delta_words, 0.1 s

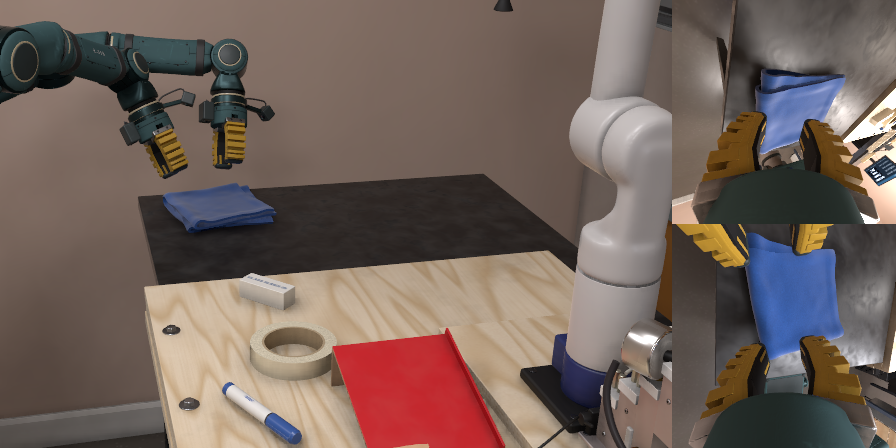R -287 570 1691, 46 86 -25, 44 -46 -78, 36. L -190 569 1743, 3 87 -50, 43 -46 -77, 39. Camera 629, 1 37 93, 100 -3 0

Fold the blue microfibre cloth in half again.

R open 3 L tipaway 0 close 3
